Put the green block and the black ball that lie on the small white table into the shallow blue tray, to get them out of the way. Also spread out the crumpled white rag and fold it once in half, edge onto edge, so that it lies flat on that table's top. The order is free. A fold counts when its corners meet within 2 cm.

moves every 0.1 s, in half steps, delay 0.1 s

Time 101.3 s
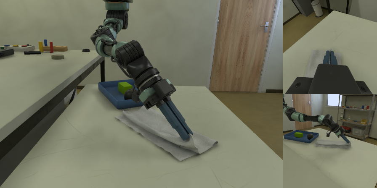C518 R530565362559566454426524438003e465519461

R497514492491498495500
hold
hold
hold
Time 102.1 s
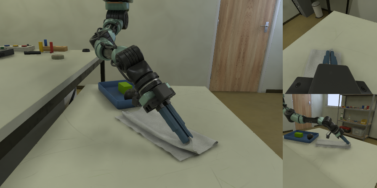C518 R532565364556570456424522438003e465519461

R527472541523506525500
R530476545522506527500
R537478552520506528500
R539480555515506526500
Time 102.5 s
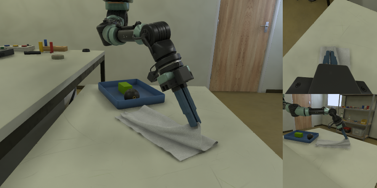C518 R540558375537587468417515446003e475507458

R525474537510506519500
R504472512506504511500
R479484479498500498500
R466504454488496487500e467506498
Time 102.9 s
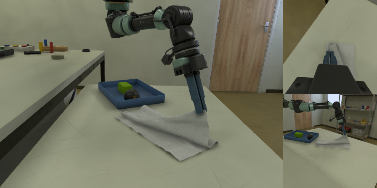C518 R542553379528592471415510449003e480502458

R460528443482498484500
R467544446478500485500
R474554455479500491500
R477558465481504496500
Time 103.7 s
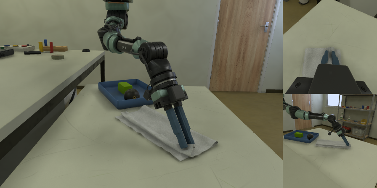C518 R531570363534581451414505449025e473513459

hold
hold
hold
R498502496494500501500
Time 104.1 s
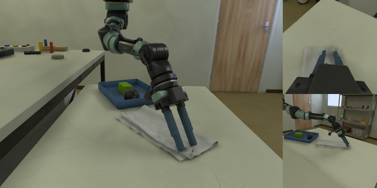C518 R531570363533581451414504450028e473513459

R493502491488498502500
R488502487490498501500
R484502486
R484500486498500500500
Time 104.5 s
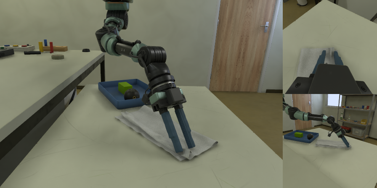C518 R529571360532578446414500449028e471515459

R486500486
R491500491
hold
hold
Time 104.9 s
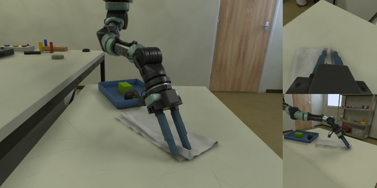C518 R527571358533578446414500449028e471515459

R498500500500500500472
hold
R500500500
hold
hold
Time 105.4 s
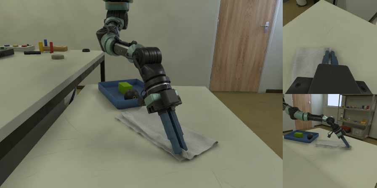C518 R527571358533578446414500449002e471515459

hold
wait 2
R507476509508500499500
R515450524516498500500
R525436541521498503500
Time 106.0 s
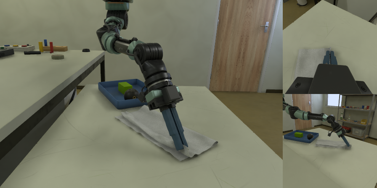C518 R528565361533580451415503448002e472511459

R533436554523500505500
R543442565525500509500e527450492
R550450572526500515500e542444499
R551464580525502519500
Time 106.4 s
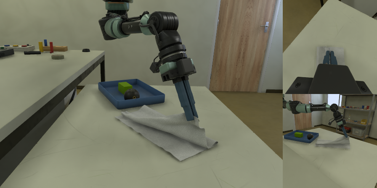C518 R536554372528589464414507449002e474504458

R549482586525502519500
R546504589525502519500
R539518582523502519500
R527518555516500514500
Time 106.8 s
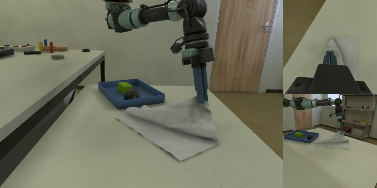C518 R547552393513598482412502452002e488497459

R513510521
R493500475495500493500
R476492437488498481500
R463490420483496476500
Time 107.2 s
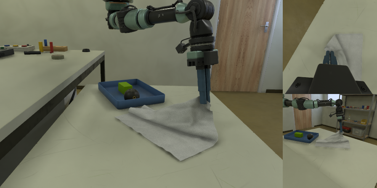C518 R548553391514597482413504451002e490498459

R461492416478496473500
R457506421478494469500
R458524427478492469500e437538498
R464540436478490469500
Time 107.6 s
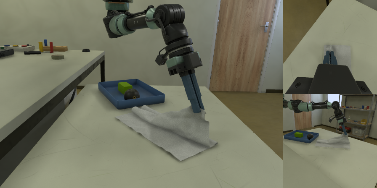C518 R537554372538587468418516445002e475504458

R469550448476490471500
R474554457474494473500
R480552468473494477500
R485542478478496483500
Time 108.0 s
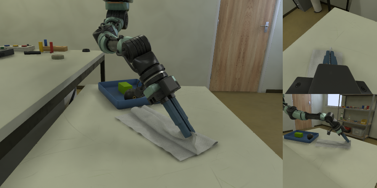C518 R531565362556570456425520437002e467517460

R490532485484500488500
R493518493491500495500
hold
hold
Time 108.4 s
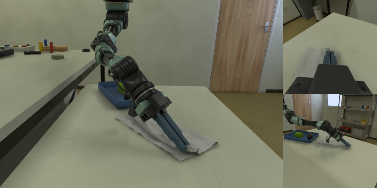C518 R530569360560563451427519435002e466523462

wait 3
R502500502
hold
hold
R500502500
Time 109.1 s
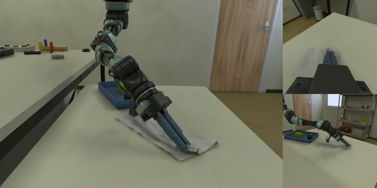C518 R530569361560563451427519435002e466523462

hold
hold
R503488506505504505500
R506476511512506513500
